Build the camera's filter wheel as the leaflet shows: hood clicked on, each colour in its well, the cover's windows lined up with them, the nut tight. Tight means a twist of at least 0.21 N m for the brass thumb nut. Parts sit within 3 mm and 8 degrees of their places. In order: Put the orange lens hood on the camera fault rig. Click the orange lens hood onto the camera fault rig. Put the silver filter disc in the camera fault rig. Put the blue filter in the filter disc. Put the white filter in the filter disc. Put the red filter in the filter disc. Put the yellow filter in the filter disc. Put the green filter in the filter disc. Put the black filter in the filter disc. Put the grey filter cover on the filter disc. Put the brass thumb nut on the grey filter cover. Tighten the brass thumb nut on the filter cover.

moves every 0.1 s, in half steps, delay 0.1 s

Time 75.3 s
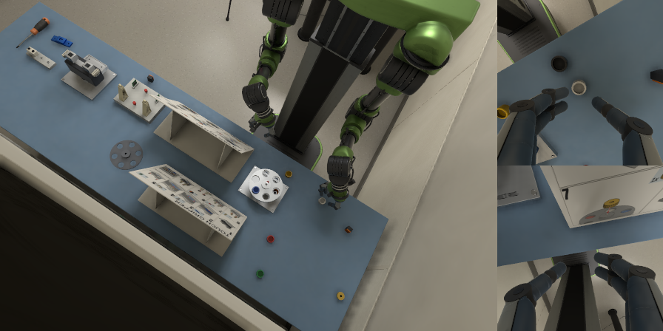C569 R549809402500600500421500561041t500471646i512529646m488529646e561781490 L620815330499600500544501410034t500526646i512476647m488475646e653784417

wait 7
L499500502
hold
hold
hold
L500514503500500497500t500504499i500496500m500497500
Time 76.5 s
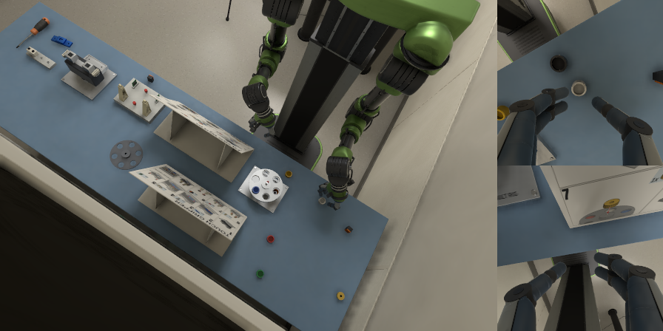C569 R549809402500600500421500561041t500471646i512529646m488529646e561781490 L619816329499600500545500410034t500526646i512476647m488475646e653784417

L500526503
L500532503t500503500
L500530503
L502530501
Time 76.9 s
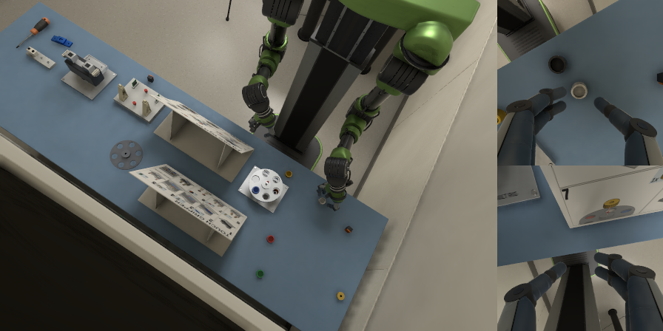C569 R549809402500600500421500561041t500471646i512529646m488529646e561781490 L619819330501600500544500410040t500529645i512472647m488472646e654784417

L502530501
L502528501
L502524501
L500516503
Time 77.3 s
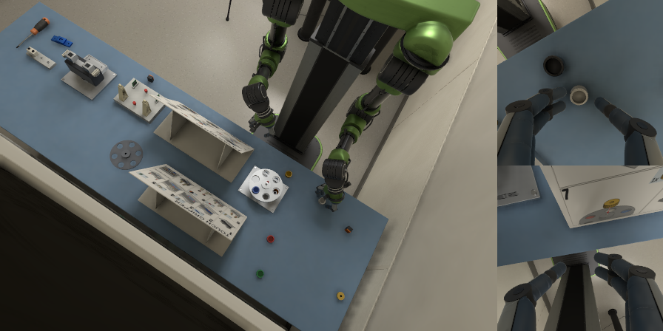C569 R549809402500600500421500561041t500471646i512529646m488529646e561781490 L619824330501600500544500410041t500530646i512472647m488472646e655784418

L502510501
hold
hold
hold
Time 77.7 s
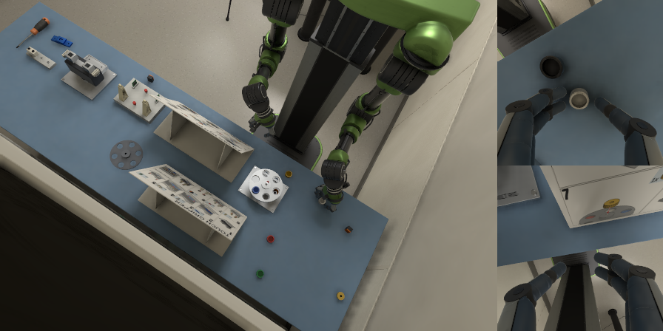C569 R549809402500600500421500561041t500471646i512529646m488529646e561781490 L619826330501600500544500410041t500530646i512472647m488472646e655784419

Lt500495500i500504500m500504500
Li500505500
Lt500495500i500505500m500504500
Lt500495500i500505500m500504500
Lt500495500i500505500m500504500
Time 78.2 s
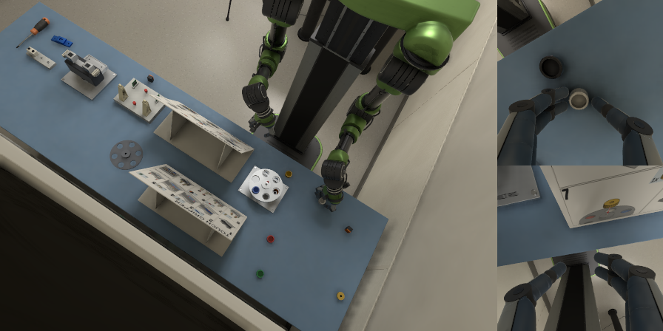C569 R549809402500600500421500561041t500471646i512529646m488529646e561781490 L619827330501600500545500410033t500525646i512476647m488475646e655784419

Lt500495500i500505500m500504500
Lt500495500i500505500m500504500
Lt500499500i500505500m500504500
Lt500498499i500502499m500501500
Lt500494498i500503499m500503499
